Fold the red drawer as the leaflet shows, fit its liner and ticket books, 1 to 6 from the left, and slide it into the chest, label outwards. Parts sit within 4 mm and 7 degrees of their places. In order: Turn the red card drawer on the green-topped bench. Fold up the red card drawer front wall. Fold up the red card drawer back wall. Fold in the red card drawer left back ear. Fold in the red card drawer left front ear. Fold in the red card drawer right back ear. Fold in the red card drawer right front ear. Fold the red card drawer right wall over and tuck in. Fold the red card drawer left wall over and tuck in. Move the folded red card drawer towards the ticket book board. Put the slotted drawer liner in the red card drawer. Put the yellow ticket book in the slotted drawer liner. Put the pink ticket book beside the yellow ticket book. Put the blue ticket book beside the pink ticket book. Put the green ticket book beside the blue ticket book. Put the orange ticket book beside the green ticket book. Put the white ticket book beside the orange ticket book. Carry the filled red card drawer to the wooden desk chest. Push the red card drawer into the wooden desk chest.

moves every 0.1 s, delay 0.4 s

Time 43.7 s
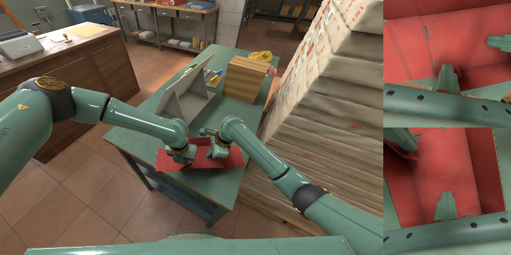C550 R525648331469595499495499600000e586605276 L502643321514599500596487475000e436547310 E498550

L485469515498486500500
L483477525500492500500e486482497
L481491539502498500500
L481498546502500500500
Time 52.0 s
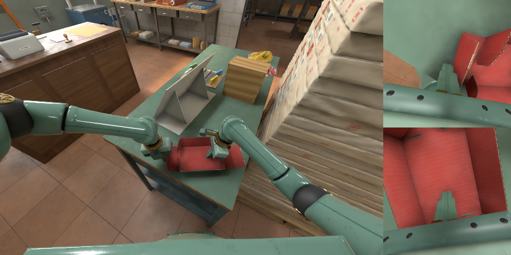C550 R525648331469595500495499600000e586605276 L478643327522598502597478506000e410552301 E498550

L517497502500500496500
L514500502500500496500
L506499502501500495514
L500496502501500494500
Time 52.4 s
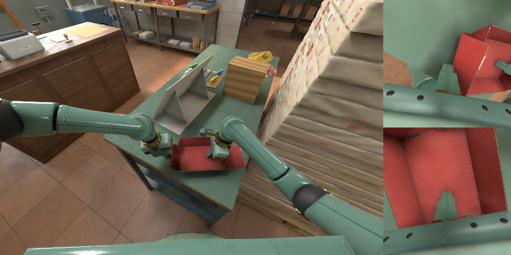C550 R525648332469595500495499600000e586605276 L482638328530595502595469506000e408551300 E498550

L497494502500500493530
L498494504500500493500
L500496505500499493535
L505498506500499495500
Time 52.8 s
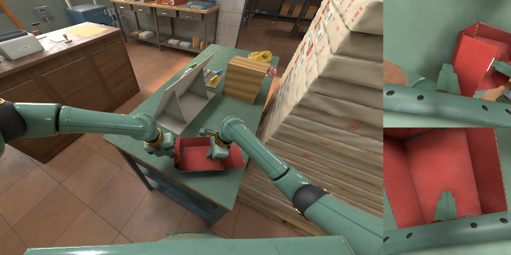C550 R525648331469595500495499600000e586605276 L485637328537593502593463505000e407553299 E498550

L509501506500500497500
L509503504
L506504503
L502504502
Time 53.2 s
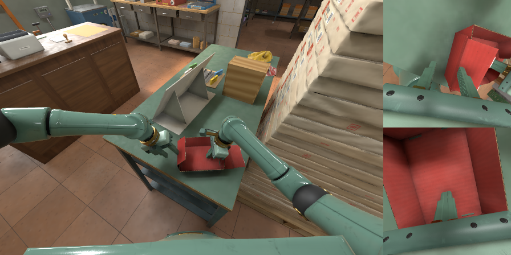C550 R525648331469595500495499600000e586605276 L486635329546589503589454506044e404555297 E498550

hold
hold
hold
R502495500499499499500
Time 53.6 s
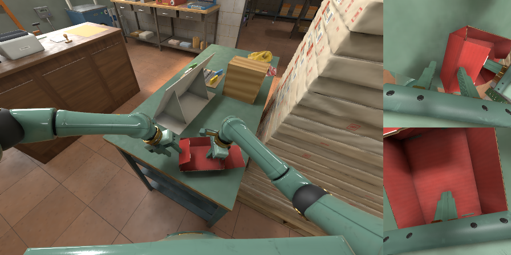C550 R525648331469595500495499600000e586605276 L488636330547588503588453505044e406556298 E498550

R505478502499498498514
R509467504500498495512e506488516
R513468503500498489518e505484520
R516476502500499485500
R518485502500500483540
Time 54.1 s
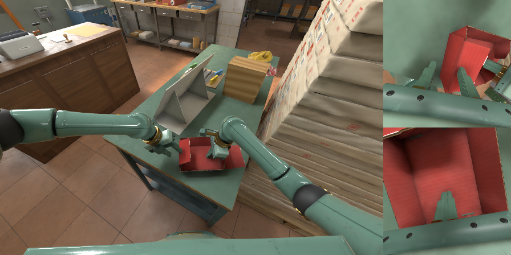C550 R526646331470595499494499600000e587603277 L488636330548588502588452505044e405556297 E498550

R525492502500500485537
R530496503500500488500
R521498502
R507499501500500498500
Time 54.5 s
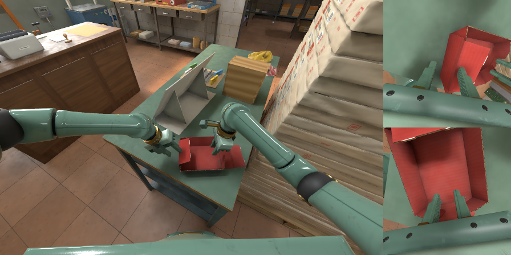C550 R532634332486599499492500600042e590596285 L488636330548588503588452505044e405556297 E498550

hold
R500500500
hold
R500502500
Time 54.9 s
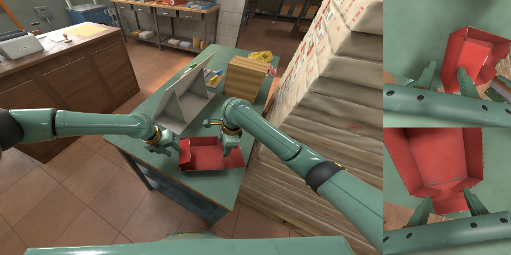C550 R541632333500600500492500600064e594593287 L488636330548588503588452505044e405556297 E498550

R500510500
R499517499e493512491
R498514499
R496511498500500500486
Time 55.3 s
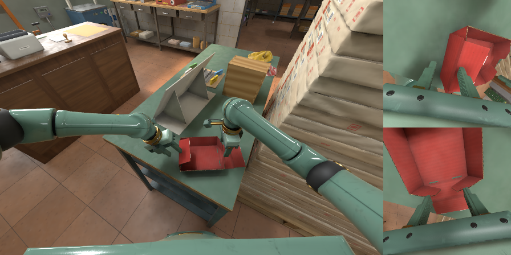C550 R541632333500600500492500600064e594593287 L488636330548588503588452505044e405556297 E498550

R495512498
R495513498499500500480
R495513498
R496511499499500500491
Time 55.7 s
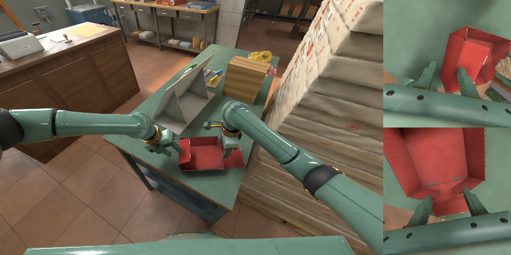C550 R541635334500600501493499600063e592595286 L488636331547588503588453505044e405556297 E498550

R496512499
R497510499499499500494
R498510499
R499508499499500500500
